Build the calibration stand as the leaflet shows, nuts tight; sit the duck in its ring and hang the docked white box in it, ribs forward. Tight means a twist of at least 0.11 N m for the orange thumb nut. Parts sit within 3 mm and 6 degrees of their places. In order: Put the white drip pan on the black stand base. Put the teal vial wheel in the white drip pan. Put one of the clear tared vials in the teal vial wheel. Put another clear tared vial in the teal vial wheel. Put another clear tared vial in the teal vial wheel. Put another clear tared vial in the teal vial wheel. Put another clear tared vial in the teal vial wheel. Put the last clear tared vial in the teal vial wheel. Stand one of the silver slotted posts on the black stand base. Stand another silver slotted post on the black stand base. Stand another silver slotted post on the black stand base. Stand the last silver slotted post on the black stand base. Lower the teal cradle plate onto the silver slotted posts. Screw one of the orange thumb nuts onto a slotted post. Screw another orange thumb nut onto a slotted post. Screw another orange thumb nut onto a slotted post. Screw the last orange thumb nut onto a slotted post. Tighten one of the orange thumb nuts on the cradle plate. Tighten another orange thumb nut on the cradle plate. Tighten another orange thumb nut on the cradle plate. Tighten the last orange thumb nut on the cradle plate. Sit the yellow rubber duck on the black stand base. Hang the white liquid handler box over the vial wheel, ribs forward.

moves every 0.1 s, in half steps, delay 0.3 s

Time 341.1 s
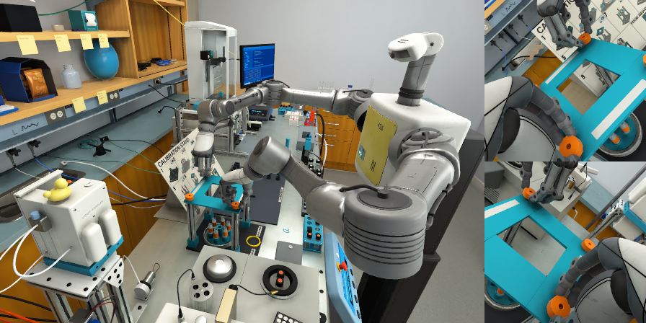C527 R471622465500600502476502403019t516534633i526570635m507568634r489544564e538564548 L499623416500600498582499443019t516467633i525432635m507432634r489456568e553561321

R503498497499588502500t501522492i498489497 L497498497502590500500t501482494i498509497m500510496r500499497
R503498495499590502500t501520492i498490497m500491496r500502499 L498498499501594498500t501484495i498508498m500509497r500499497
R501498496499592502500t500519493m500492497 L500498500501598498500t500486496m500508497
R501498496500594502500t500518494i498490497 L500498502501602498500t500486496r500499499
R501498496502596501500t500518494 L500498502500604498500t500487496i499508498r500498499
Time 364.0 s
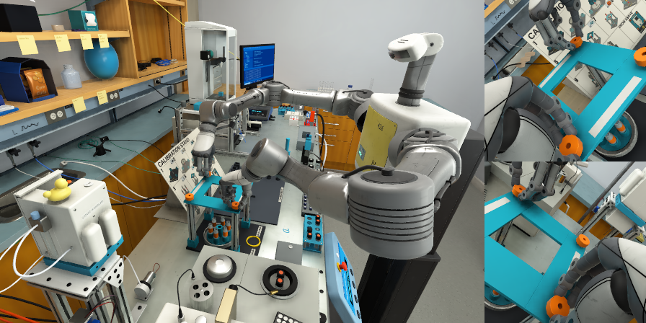C527 R470622466500600502468502405018t516535633i526570635m506567634r489543566e540564551 L499624416501600498577498436018t516466633i526431635m506433634r489457565e554552321

R505498497498580500500t500510497i499493498r500501498 L498498499500586500500t500487496i499508498r500499498
R503498497500588500500t500514496i499491498m500494498 L501498498501596498500t500488496m500505498
R501496498500594502500t500516495r500502499 L502498500501602498500t500489497i499506498r500498499
R501496496502598501500t501517495i498490497m500493497 L500498502501604498500t500490498i499507498m500504499
R503498497502598501500t500516495 L500498502500604498500t500489497m500505498
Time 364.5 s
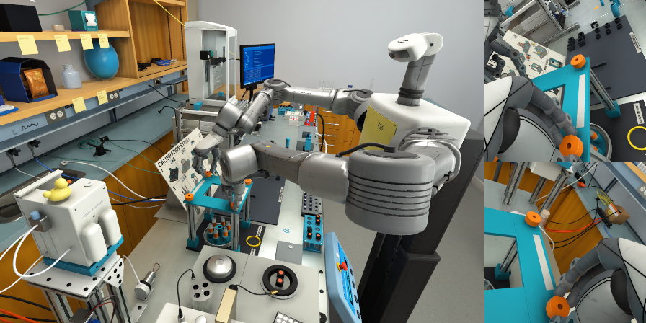C527 R471622466500600500413500450019t516534633i526570635m507568635r489545562e542565554 L498624416499600499511499401019t516467634i525431635m506433634r489455561e552548325

R503498497502596501500t500515496m500494498e468504413 L503498503498604499500t500488496i499509497m500506498e436528588
R502498500502586501500t500515496i499492498m500495499 L503500503498604499500t500489497i499508498
R502498500502570501500t500515496 L501498504498602500500t500489497m500505498e447506594
R504498499502540500500t500514496m499496499 L501498504498590500500t500487496e459498583
Rt500513496i499493498m499497498 L501498504496572501500t500488496
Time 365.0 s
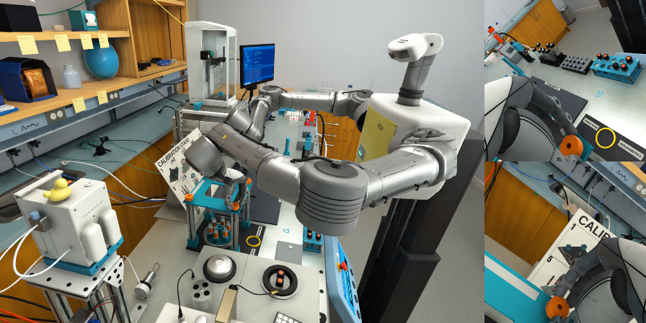C527 R471622466500600499405500531018t516534634i526569635m507567634r489547561e535568539 L498624416500600501429500430020t516467634i526431635m507432635r489453560e538559340

R502498501t500510497i499494498m500497499 L503498503496542499500t500488497
Rt499506499i499496499m500499500 Lt500488497
Rt499505499m500499500 L502498500498504500500t500487496i498508497
Rt500507498 Lt500488496
Rt500507498i499496499r500500501 Lt500488497
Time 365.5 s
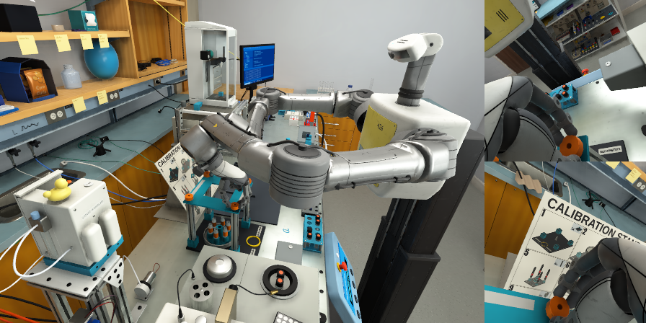C527 R471622466500600500420500560019t516534634i526570635m507567635r489547561e532569530 L498624416500600501400500491019t516467634i526431635m507433634r489453560e530559355

Rt500506498r500499501 Lt500487496m500506498
Rt500506498 Lt500484495i499510497m500507497
R500498500t500507498 Lt500484495
R500498498t500510498i499494499m500498499r500500499 Lt500484495
Rt500511497m500497498r500501499 Lt500484495
Rt500513496i499493498m500496498 Lt500484495
Rt500513496m500496499 Lt500484495
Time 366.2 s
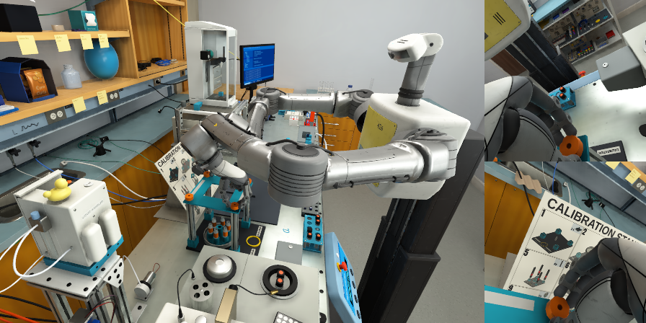C527 R471622466500600500420500560020t516533634i526570635m507568635r489546562e532569530 L498624416500600500400500493019t516467634i526431635m507433634r489453560e529559356

Rt500514496i499492498 Lt500484495
R500498500500504500500t500507498i499496499m500498499 L502498500500502500500t500492498i499505499m500503499
R500498500500510500500t500499500i500500501m500500499 L502498500500508500500t500499500i500501500m500501500
R501498498500510502500i500501500m500501500 L502498500500510500500t500501500i500499500m500499500
R502496500m500501500 L502498500
R502492500500488500500t500500499i500501500m500501500 L502492500500488500500t500501500i500499500m500499500
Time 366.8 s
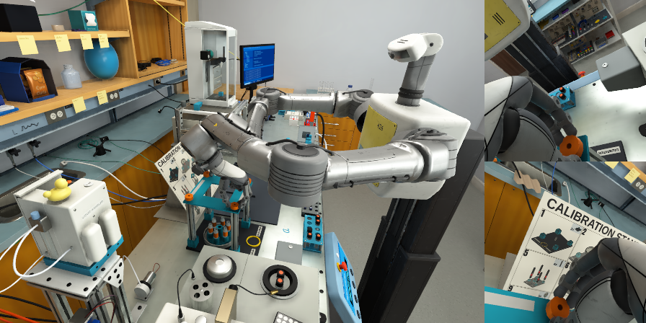C527 R471622465500600500421500561020t516533634i525570636m507567635r489547561e532569529 L498624416500600500400500494020t516467634i526431635m507432634r489453560e529559356

R500484502500462500500t500499500i500502500m500502500 L502484501500460500500m500499500e510488481
R500484502500432500500t499496500i500505500m500506500 L504484501500428502500t499504500i500495500m500495500e520486456
R505490503500406500500t499492500i500508499m500509500r500498505 L504490501500402502500t499507500i500493500m500491500r500502505e534488432
R507496504500392500500t499494500r500497507 L504496499500388500500t499507500r500503507e546490418
R505496505498388500500i500503500r500497507 L504498499502382500500m500496500r500503507
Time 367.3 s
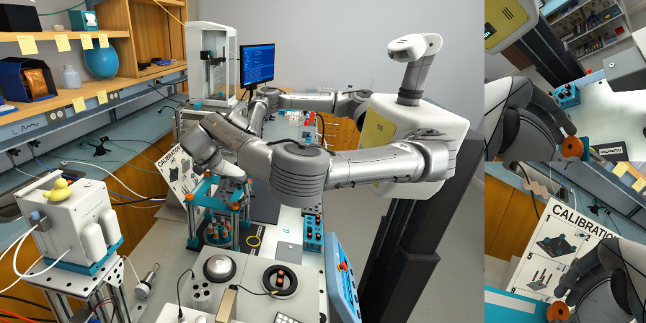C527 R470620465500600501413499549025t515530634i526572636m507570635r489547561e533568531 L498622416500600500402500479025t515469634i526428635m507429635r489453560e530558355

R503496503498386499500r500499505e532488570 L504498499502380501500r500501505e560474417
R501498504496388499500r500500503 L504498499502382501500i499500500r500500504
R501496504496396499500m500500501r500500502 L502498500502390501500e556454445
R501496504496412499500 L504498501504406501500e545444466
R499496504496424501500r500500501 L504498501503418503500
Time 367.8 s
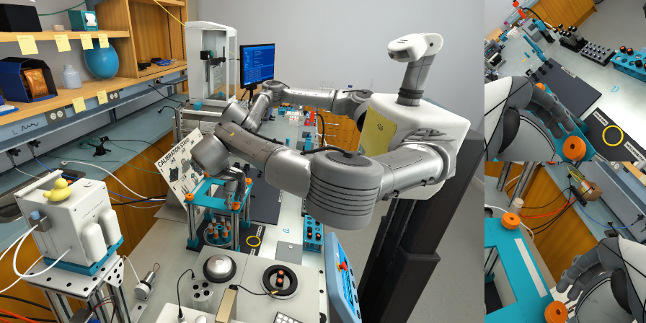C527 R471620465500600502409501457039t514523634i526579635m507579635r489543569e540565551 L498622416500600498464498407039t514476634i526422635m507421635r489457569e542553335

R499496502498428500500 L504498501503424503500
R500496502498428499500e481536466 L507498502502428501500e518508481
R502496500498430499500 L507500504502428501500e510550475
R502498500500424498500 L505502503500422502500e500576477
R501498498500410498500 L502500501501406504500
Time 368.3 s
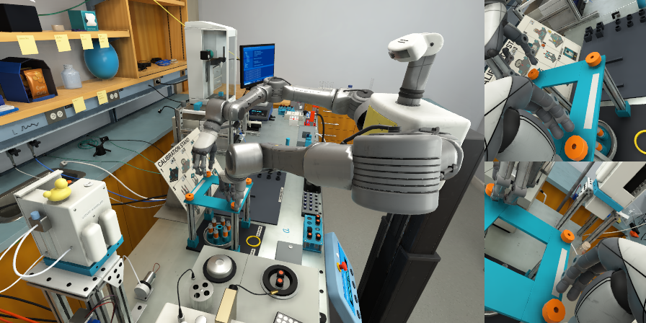C527 R470619465499600501462500407039t514523634i526579636m507579636r489543571e541562553 L498622416501600499541498409040t514477634i525422635m507421635r489457571e554540326

R501498498500398498500 L502498501501390504500
R502498500500404498500 L501498504501382504500
R504496499501424498500 L501498506500386502500
R506498500502456500500 L503496505499398502500e433512577
R507498502502484500500 L503496505497420503500
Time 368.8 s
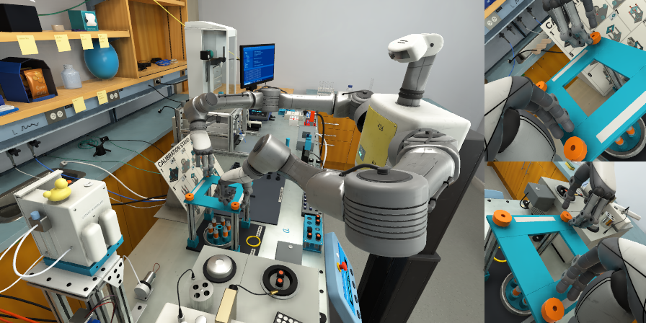C527 R470619465499600499537499407039t514523634i526579636m507579636r489543571e534569536 L498622416501600500594499467040t514477634i525422635m507421635r489457571e553554323

R508498506 L505496505496456501500
L505496505496484501500
L504498499
hold
hold
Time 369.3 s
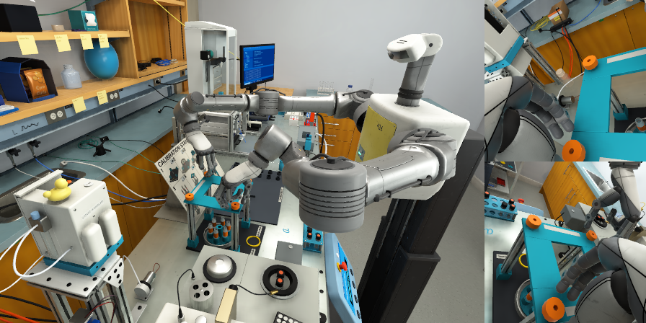C527 R470619465500600499560499420039t514523634i526579636m507579636r489543571e531569520 L498622417500600501594499533040t514477634i525422635m507421635r489457571e540557337

hold
R507498502
R507498504
hold
hold
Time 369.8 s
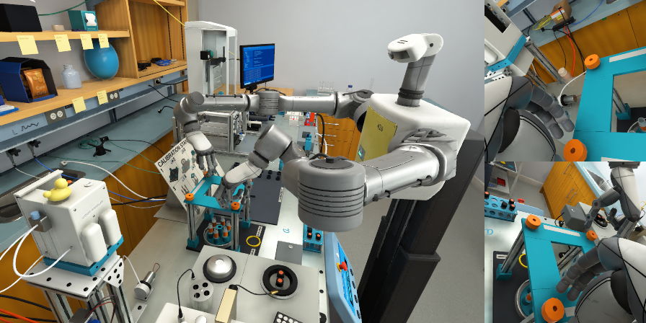C527 R470619465500600499560499420039t514523634i526579636m507579636r489543571e531569520 L498622416500600500594500533040t514477634i525422635m507421635r489457571e539557338

hold
R504504501t500501501i500497500m500497500 L503502503t500498500i500502500m500502500
R507510502t501505501i500494500m500494500 L505506503t501495500i500506500m500505500
R507510502t501508500 L505506503t501492500m500508500
R505506503t501506500i500494500m500494500 L502504501t501497500i500505500m500504500
R504502501t501505500i500495500m500495500 L502502501t500497500i500505500m500504500
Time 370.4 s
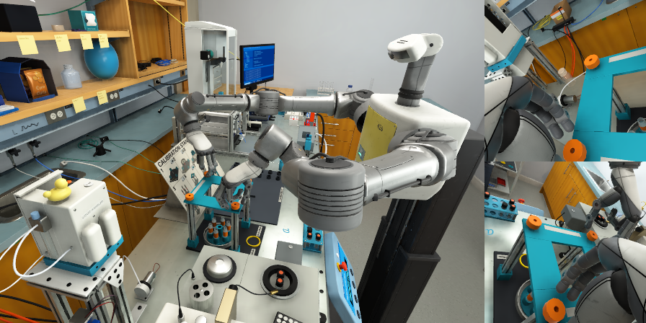C527 R470619465500600499560499420038t514523634i526578636m507578636r489543571e531569521 L498622416500600500594500533039t514476634i525422635m507422635r489457571e539557338

R506502500500504500500t500506498i500497499m500496498r500500499 L504500501500504500500t500499500i500501500m500501500
R504500501500522500500t501515496i499493498m500493497r500500497e506500525 L504498501500524500500t501491498i500503499m500504499r500500499
R505500503500546500500t502523492i498489497m500490496 L504498501500550500500t502481494i499508497m499508497r500500497
R507498502500570502500t502524492i498489497m500489496r500500497 L504498499502576500500t502475491i499512496m499511495
R507498502499588502500t502523492r500500497e529498608 L503498497502594500500t502476492r500500497e561490431
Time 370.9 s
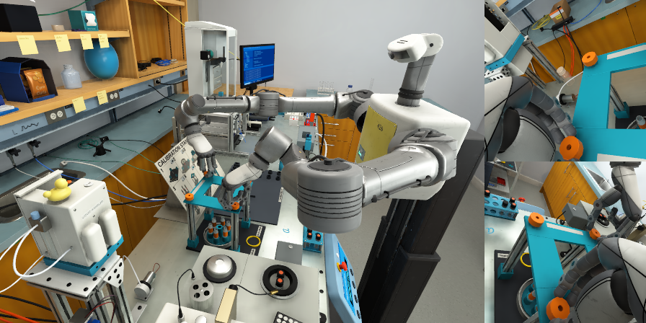C527 R471622465500600499560499420022t515531634i526570635m507570635r489543571e531570521 L499624417500600500595500532025t515470634i525430635m507429635r489457571e539558338

R507498502499598502500t502521492m499491496r500500497 L501498496502602500500t502476492i498513496m500511496r500500497
R505498503498598500500t501519494i499491497m499492497r500500497 L501498496502604501500t502476491r500500497
R504498501498596500500t501517494i499492497r500501497 L501498496502602501500t502476491r500500497
R504500501497592503500t501515495m500493497r500501497 L501498496502598500500t502477492r500499497e515440500
R506498499497584503500t500514496i498493498m500494498 L497498497502588500500t501478492r500499497
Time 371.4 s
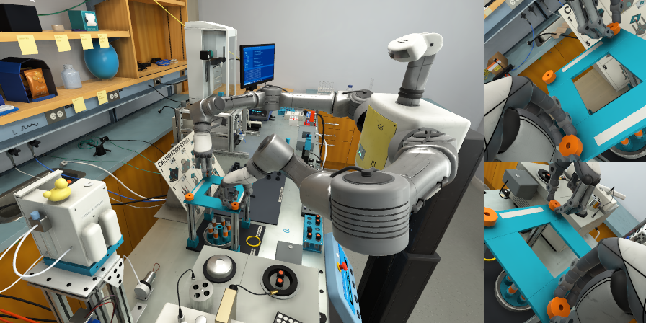C527 R471622465500600501501501400019t516534634i525569635m507569635r489543566e537569544 L499624416501600499594499467019t516466633i526431635m506432634r489456567e551556324

R506498499497576503500t500515495r500501498 L495498497502578500500t501479493m500510497
R503498497499574502500t501517494i498491497m500493497 L495498497500576500500t501480493i498512496m500509497r500499498e476508520
R501498498500580502500t501517494r500501499 L498498499500584500500t501481494i498512497m500508497
R501500496500586500500t500517494r500502499e482518469 L500498498501594498500t500483495i499511497m500507497r500499499
R501498496500594502500t501519494i498490497m500492497 L500498500501602498500t500484495i499511497r499499499
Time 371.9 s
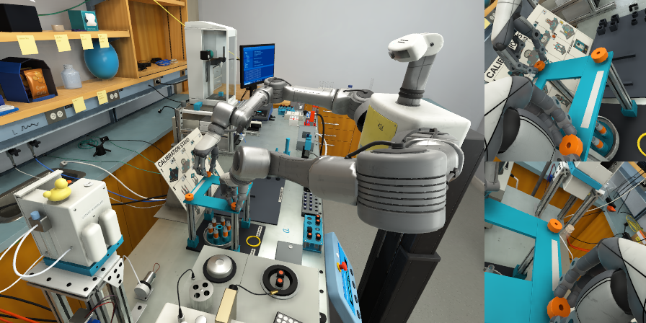C527 R471622466500600500431500428019t516534634i526569635m506569635r489545562e542563555 L499624416500600499541499409019t516466633i525431635m506432634r489455562e555544323

R501498496500596502500t501521493i498489497m500491497 L500498502500604498500t500485495i499510497
R501498498502598501500t501521493 L501500504498604499500t500486496m500507498
R501498498502596500500t501521493e467502411 L501500504498604499500t500487496
R501498498502586501500t500520493 L503500503498604499500t500487496
R501498498502572501500t500519493i499490497m500492497 L501500504498602499500t500486496i498509498m499506498e449504593
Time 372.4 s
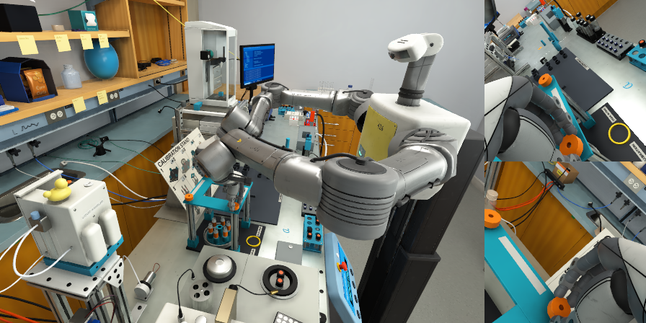C527 R471622465500600499400500496019t516534633i525569635m506568634r489547560e538567547 L498624416499600500460500408019t516466633i526430635m507432634r489454560e544555332

R502498500504544499500t500518494i499491497m501493497 L501500504498592499500t500487496
Rt500518494 L501498504498576499500t500487496
Rt500517495i498492498m500494498 L501498504498546500500t500487496
Rt500517495 Lt499488496i499509497
Rt499516495 Lt499488496m500505498
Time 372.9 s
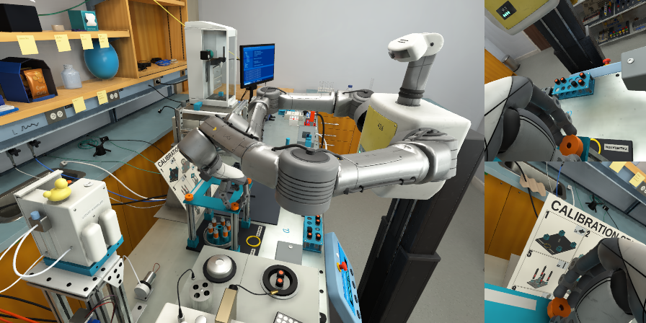C527 R471622465500600500419500559018t516534633i526569635m506568634r489547560e532568530 L498624416500600501404500472020t516467634i525431635m506432635r488454560e531559352

Rt499515495 L502500500498500500500t499488496i499508497
Rt499514496i498492498 Lt499486496i499509498m500506498
Rt499513496m501494498 Lt500483495i498511497m500507497
R500498500t499513496 Lt500480494i498512497m500508497
Rt499513496i499493498m500495498 Lt500481494i498512496
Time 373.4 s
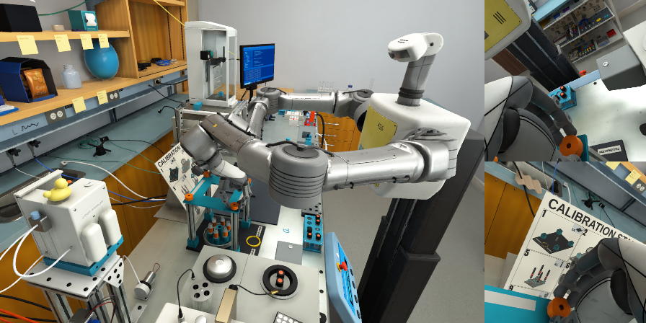C527 R471622465500600501420499560019t516534633i526569635m506569635r489547560e532568529 L498624416500600500400500492020t516467633i526431635m506432634r488454560e529560356

Rt499513496 Lt499483494i499511496m500507497
Rt499512496i499494498 Lt499485495i499510497
Rt498512496 Lt499486496m500506498
Rt498513496 Lt499485495
R502498500498504500500t499507498i499497499m500498499 L502498500500504500500t499493498i499505499m500503499e498496509
R501498498498510500500t500501500i500500501m500500501 L502500500500510500500t500499500i500501500m500501500
R501498498500510500500t500499500i500501500m500501500 L502498500500510500500t500501500i500499500m500499500
hold
R502492500500488500500t500499500i500501500m500501500 L502492501500486500500i500499500m500499500
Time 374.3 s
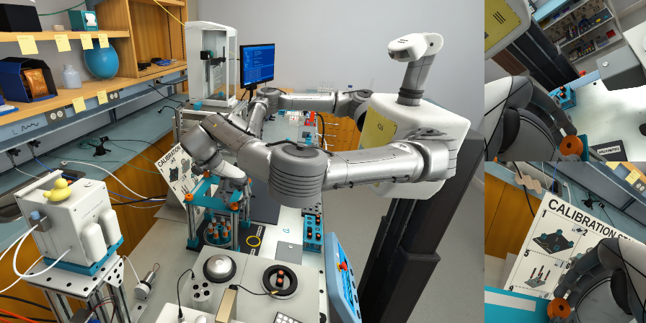C527 R471622465500600501420500560020t516533633i526569635m506569635r489547560e532568529 L498624416500600500400500493020t516467634i526431635m506432634r488454560e529559356

R504484501500460500500i500502500m500501500 L504486501500460500500t500501500m500499500
R504482501500432500500t499495500i500505500m500505500e516482562 L504484499499428502500t499505500i500496500m500495500r500500501e520486456
R505488503500408500500t499493500i500507500m500508500r500498505e525484582 L504490499500402502500t499508500i500492499m500491499r500502505e531486434
R505494505498392500500t499493500m501506500e531492591 L504494499500388500500t499507500i500494500m500493500r501503507e544484421
R505498505498388500500r500499506 L504498499502384500500r501502507
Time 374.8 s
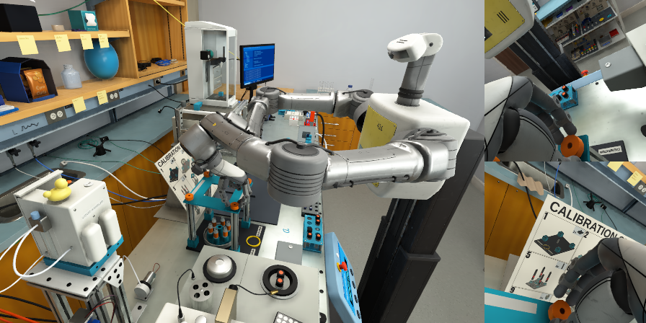C527 R470620465500600501416500554024t515531634i526571635m506571635r489547560e533568530 L498623417500600500401500485024t516468634i526428636m506429635r488454560e530559355

R503498505498388500500r500499506 L502498500502382501500r500501506
R501498506496388501500r500499505 L501498498502382501500r500500504e565462424
R501496504496394499500r500499503 L503498497502390501500
R501496504496410499500 L504496501503406503500e547448464
R499496504496424501500 L504496501503418503500e534446481
